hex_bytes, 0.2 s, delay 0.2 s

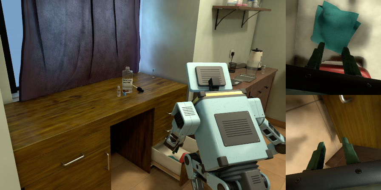R 696 1186 1580, -52 70 49, -41 -71 58, 36. L 334 1195 1704, -24 96 -11, 64 25 73, 38. Base. Camera 1399, 1 36 93, 100 -4 0

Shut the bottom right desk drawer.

800800800800800800ACF7D676F72775375481FA80800800800
